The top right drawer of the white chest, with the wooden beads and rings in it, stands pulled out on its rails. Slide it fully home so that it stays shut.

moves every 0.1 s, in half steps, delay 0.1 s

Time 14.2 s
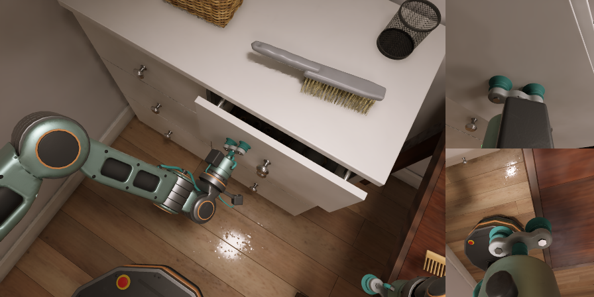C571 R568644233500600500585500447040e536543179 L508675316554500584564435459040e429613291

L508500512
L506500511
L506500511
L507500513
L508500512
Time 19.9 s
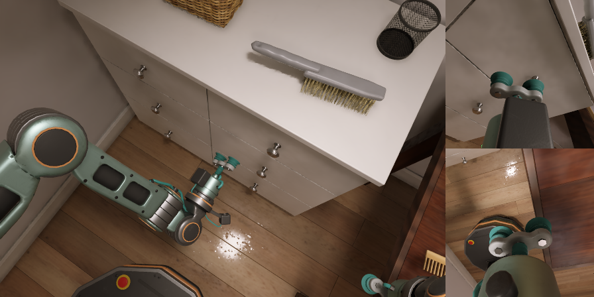C571 R568644234500600500585500447040e536543179 L500675303554499584564435459040e430611291

L492500490
hold
L500500500
hold
hold
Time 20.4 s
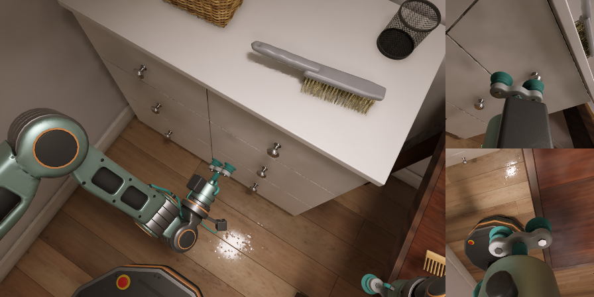C571 R568644233500600500585500447040e536543179 L498675300554499584564435459040e430611290

hold
hold
hold
hold
hold
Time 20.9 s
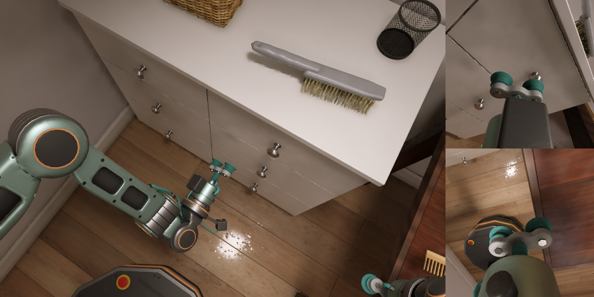C571 R568644233500600500585500447040e536543179 L498675300554499584564435459040e430611290

done
